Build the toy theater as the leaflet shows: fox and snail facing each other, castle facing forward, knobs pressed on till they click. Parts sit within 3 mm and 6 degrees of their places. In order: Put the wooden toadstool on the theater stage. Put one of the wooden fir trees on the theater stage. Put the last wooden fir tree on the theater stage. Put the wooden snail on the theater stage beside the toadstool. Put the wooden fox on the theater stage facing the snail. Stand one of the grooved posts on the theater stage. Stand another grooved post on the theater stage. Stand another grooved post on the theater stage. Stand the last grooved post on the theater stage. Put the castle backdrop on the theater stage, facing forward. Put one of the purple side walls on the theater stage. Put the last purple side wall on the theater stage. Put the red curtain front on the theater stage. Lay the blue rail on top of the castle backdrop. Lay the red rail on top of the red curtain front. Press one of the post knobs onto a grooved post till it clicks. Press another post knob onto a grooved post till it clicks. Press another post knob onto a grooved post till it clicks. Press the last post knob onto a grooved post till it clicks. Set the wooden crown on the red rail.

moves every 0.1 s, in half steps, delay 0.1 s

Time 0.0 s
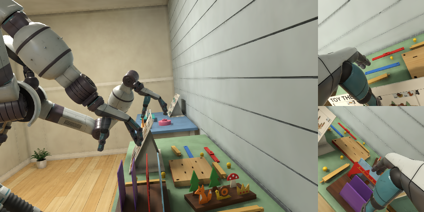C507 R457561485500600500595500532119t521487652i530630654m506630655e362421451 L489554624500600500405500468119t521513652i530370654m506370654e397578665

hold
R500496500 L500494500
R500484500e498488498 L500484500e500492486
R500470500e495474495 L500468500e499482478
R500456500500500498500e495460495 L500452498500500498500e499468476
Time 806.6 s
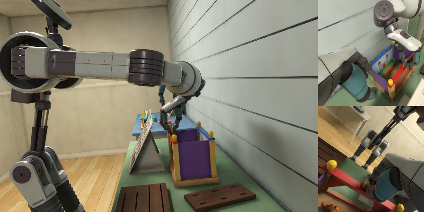C507 R510565556493599509400493497001t521546653i530567655m506568654e489493462 L511539610488596473409500541038t521471653i530413654m506413655e414463714

hold
R500500500
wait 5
Rt501506498i500496498m500498499
Rt500501500i500499500m500499500
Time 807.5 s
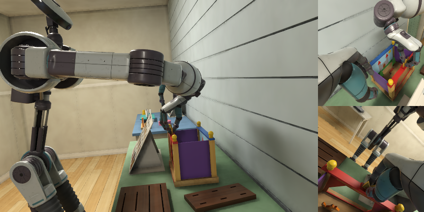C507 R510565556493599509400493497002t521546653i530567655m506568654e489493461 L511539610488596473409500541038t521471653i530413654m506413655e414463714

Rt500499500i500501500m500501500
Rt500499500
Rt500499500i500501500m500501500
Rt500499500i500501500m500502500
Rt500495500i500505500m500505500
Rt500491500i500510500m500509500
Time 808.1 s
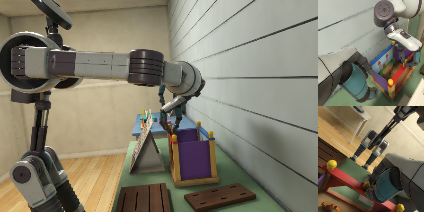C507 R510565556493599509400493497006t521543653i530569655m506570654e489493461 L511539610488596473409500541038t521471653i530413654m506413655e414463714

Rt500489500i500513500m500511500
Rt500490500i500512500m500511500
Rt501495500
hold
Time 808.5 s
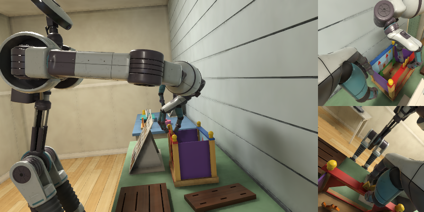C507 R510565556493599509400493497029t521532653i530582655m506582654e489493461 L511539610488596473409500541038t521471653i530413654m506413655e414463714

hold
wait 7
R500494500
R500486500
R500474500
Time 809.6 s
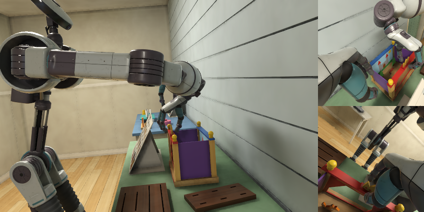C507 R510565556493599509400493497034t522531653i530585655m506585654e489493461 L511539610488596473409500541038t521471653i530413654m506413655e414463714

R498468500
R500462500
R500460498
R500458496e500476494
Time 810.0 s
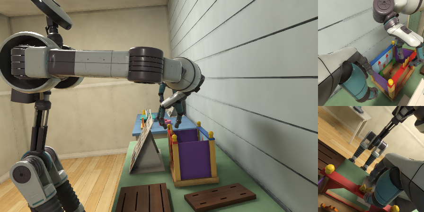C507 R510559556493599509400494497034t522531653i530585655m506585654e489490460 L511539610488596473409500541038t521471653i530413654m506413655e414463714

R498460494
R500464488
R502472480
R503474476
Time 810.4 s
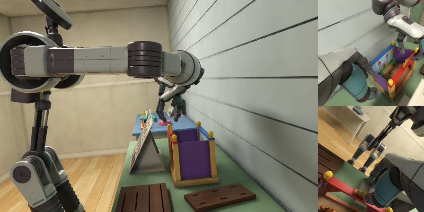C507 R509551555493599509400494497034t522531653i530585655m506585654e489486459 L511539610488596473409500541038t521471653i530413654m506413655e414463714

R503476476
R501482478e496486482
R502488482
R502494490
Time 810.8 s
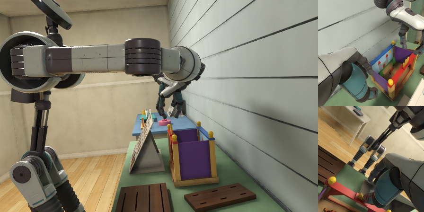C507 R510546550493599510400494498034t522531653i530585655m506585654e488484455 L511539610488596473409500541038t521471653i530413654m506413655e414463714

hold
hold
hold
R498496486500504500500t500497500i500503500m500503500 L500498504t500504500i500496500m500496500
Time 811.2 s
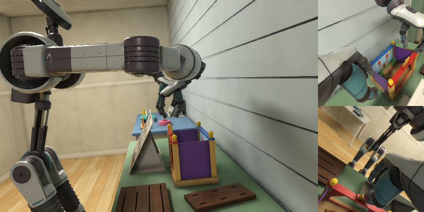C507 R510546549493599509400493497034t522531653i530585655m506585654e488483454 L511539610488596473409500541038t521471653i530413654m506413655e414463714

R495492472500508500500t500493500i500507500m500507500 L500496506t500507500i500493500m500492500
R495490460500514500500t500490500i500510500m500509500 L498494508t500510500i500490500m500490500
R493490454500518498500t500489500i500511500m500511500e475490445 L498494508t500511500i500489500m500489500
R493488442500520498500t500489500i500511500m500511500 L498494512t500510500i500491500m500491500
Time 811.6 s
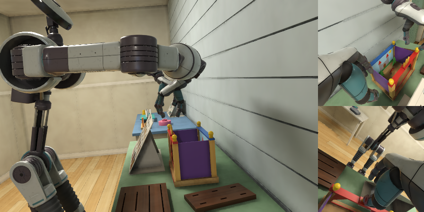C507 R510544543494599510400494504050t521523653i530594655m506593654e486483448 L510538611488596473409500541055t521479653i530404654m506404655e413463715

R492484432500522498500t500492500i500508500m500508500 L500492514
R492484428500524500500t500495500e456490423 L498494516
R492484426500524500500 L498494516
R492484426500526500500 L498494516
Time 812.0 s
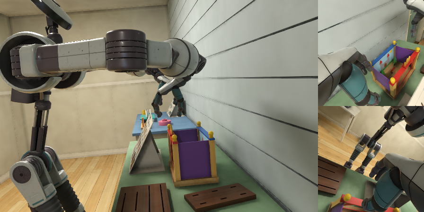C507 R508541530497599510402495520069t521514653i530603655m506603654e478481434 L510537614488596473409500541069t521487653i530397654m505397655e410463716

R488492426500526500500e446494425 L500494518
R488496426500526498500 L498492518
R486498426500526498500 L498490518
R484498428500526500500e436496433 L498490516
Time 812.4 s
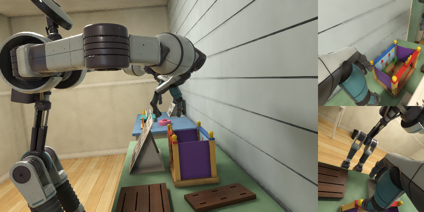C507 R506539515501599510407497538070t521513653i530603655m506603654e467479419 L510536617488596473409500541070t521487653i530397654m505397655e408465717

R482500430500526500500 L500492516
R482502430498526500500 L502494516
R480506428498526498500 L502494518
R482504428500526498500e427496444 L500494516
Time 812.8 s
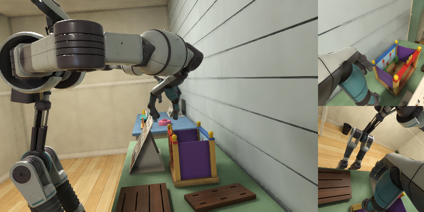C507 R502540501503600509416497554070t521513653i530603655m506603654e454479406 L510534621488596473409500541070t521487653i530397654m505397655e405465718

R480502428500524498500 L500494516
R482502434500524500500 L498496514
R485508442500522500500 L498496512
R491506450500520500500 L498496510
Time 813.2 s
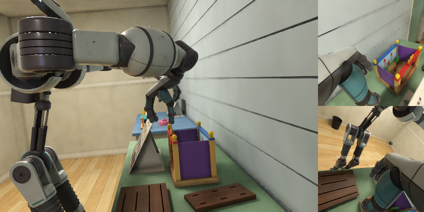C507 R499540487506599508427498568070t521513653i530603655m506603654e439479395 L510533624488596473409500541070t521487653i530397654m505397655e403466718

R493504454498516500500 L500494512
R493502460498514498500 L500496512
R493502464500514498500 L500498512
R493500470500512500500 L500498508
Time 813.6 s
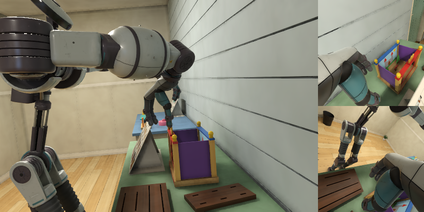C507 R497541478508599507435500576070t521513653i530603655m506603654e429479389 L510532626488596473409500541070t521487653i530397654m505397655e401466719

R493498476500510500500 L500498506
R498500486 L500498502
R500500494
hold
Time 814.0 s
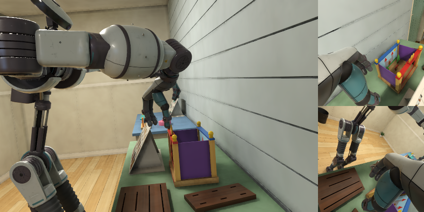C507 R496541473508599507439499580070t521513653i530603655m506603654e423479387 L510532627488596473409500541070t521487653i530397654m505397655e401467719

hold
hold
hold
hold
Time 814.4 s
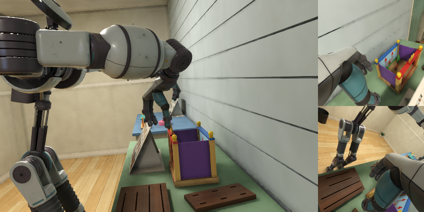C507 R496541474508599507439499579070t521513653i530603655m506603654e423479387 L510532627488596473409500541070t521487653i530397654m505397655e400467719

hold
hold
hold
hold
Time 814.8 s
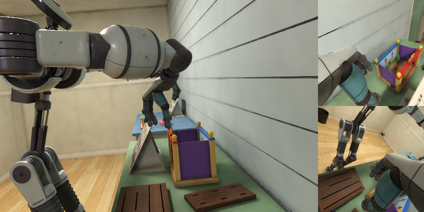C507 R496541474508599507439499579070t521513653i530603655m506603654e423479387 L510532627488596473409500541070t521487653i530397654m505397655e400466719

done
